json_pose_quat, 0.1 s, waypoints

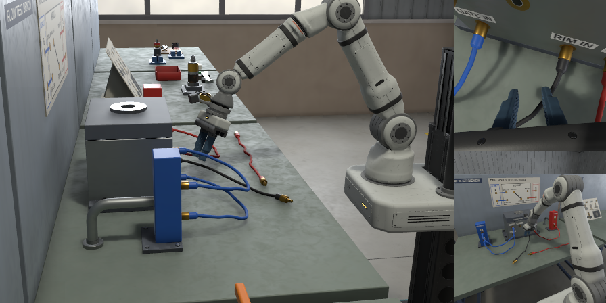R 658 58 86, 39 17 -91, 40 -92 0, 30. Camera 784 1684 630, -12 -94 -31, -99 12 1
{"arm": {"position": [0.658, 0.058, 0.086], "rotation": [0.044, -0.955, -0.199, -0.213], "gripper": 0.030}}

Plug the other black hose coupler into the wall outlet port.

{"arm": {"position": [0.640, 0.072, 0.086], "rotation": [0.060, -0.937, -0.273, -0.209]}}
